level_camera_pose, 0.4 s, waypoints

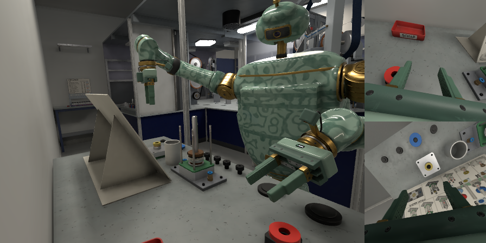R -132 52 778, 0 100 -2, 33 -2 -95, 74. L 148 198 349, -87 44 -24, -26 1 97, 57. Base. Camera 1125, -1 18 98, 100 5 0
R467513445500600498533498405074 L537549337413544476474501597057 B500500500

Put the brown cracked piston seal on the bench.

R467513445500600498533499405074 L531548375410544508509500600057
